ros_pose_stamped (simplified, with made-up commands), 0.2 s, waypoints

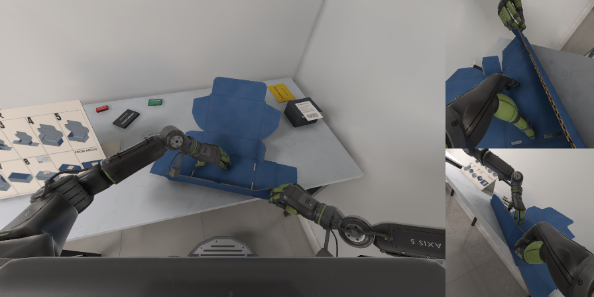R 275 -170 847, 27 40 -87, 64 60 47, 0, tips 14 48 122, 21 53 126, 5 50 125, -13 50 122, -27 53 109. L 425 41 814, 14 -5 -99, 8 100 -3, 96, tips 15 15 121, 21 -101 126, 4 -106 125, -13 -107 122, -28 -104 102. Base. Head 0 55. Camera 91 -1 1419, 57 0 -82, 0 -100 0
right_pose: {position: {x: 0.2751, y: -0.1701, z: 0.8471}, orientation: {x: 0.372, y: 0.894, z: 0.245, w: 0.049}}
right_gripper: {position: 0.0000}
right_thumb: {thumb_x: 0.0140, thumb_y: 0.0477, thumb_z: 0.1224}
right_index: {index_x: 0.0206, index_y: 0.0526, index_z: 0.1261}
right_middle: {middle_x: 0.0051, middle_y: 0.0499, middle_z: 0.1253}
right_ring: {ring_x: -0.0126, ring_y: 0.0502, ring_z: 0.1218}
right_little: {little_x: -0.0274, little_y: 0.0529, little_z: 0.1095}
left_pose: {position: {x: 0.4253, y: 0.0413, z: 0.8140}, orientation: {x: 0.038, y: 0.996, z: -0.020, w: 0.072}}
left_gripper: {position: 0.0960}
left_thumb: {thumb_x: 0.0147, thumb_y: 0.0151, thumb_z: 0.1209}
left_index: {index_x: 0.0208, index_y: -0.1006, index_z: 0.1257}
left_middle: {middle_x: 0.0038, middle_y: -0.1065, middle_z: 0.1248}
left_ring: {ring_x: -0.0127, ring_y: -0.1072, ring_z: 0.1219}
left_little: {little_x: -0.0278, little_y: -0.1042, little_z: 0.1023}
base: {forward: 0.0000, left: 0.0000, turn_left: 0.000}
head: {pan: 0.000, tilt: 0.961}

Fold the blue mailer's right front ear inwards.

right_pose: {position: {x: 0.3006, y: -0.1702, z: 0.8527}, orientation: {x: 0.328, y: 0.907, z: 0.260, w: 0.056}}
right_thumb: {thumb_x: 0.0185, thumb_y: 0.0715, thumb_z: 0.1101}
right_index: {index_x: 0.0193, index_y: 0.0343, index_z: 0.1180}
right_middle: {middle_x: 0.0049, middle_y: 0.0422, middle_z: 0.1210}
right_ring: {ring_x: -0.0127, ring_y: 0.0509, ring_z: 0.1220}
left_pose: {position: {x: 0.4234, y: 0.0439, z: 0.8042}, orientation: {x: 0.041, y: 0.997, z: -0.004, w: 0.071}}
left_gripper: {position: 0.0890}
left_thumb: {thumb_x: 0.0149, thumb_y: 0.0126, thumb_z: 0.1221}
left_index: {index_x: 0.0237, index_y: -0.0926, index_z: 0.1278}
left_middle: {middle_x: 0.0038, middle_y: -0.1063, middle_z: 0.1249}
left_ring: {ring_x: -0.0126, ring_y: -0.1067, ring_z: 0.1219}
left_little: {little_x: -0.0278, little_y: -0.1040, little_z: 0.1021}
base: {forward: -0.0001, left: 0.0000, turn_left: 0.000}
